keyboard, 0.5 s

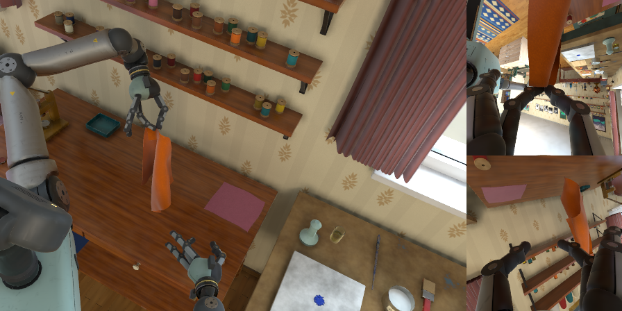R 62 981 564, -9 29 95, -97 -24 -2, 44, tips 0 -32 145, 23 97 134, 0 30 147, -23 97 134. L -115 772 830, 39 56 -73, 89 -1 46, 0, tips 0 9 146, 23 -77 145, 0 -7 148, -23 -89 140. Camera 2016, 11 72 69, 99 -15 0

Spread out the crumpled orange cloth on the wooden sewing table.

R> a16 f7 w2 i13 q9 l6 x1 index 0 1 0 ring 0 -1 1 L> d38 r91 s37 k7 q4 l4
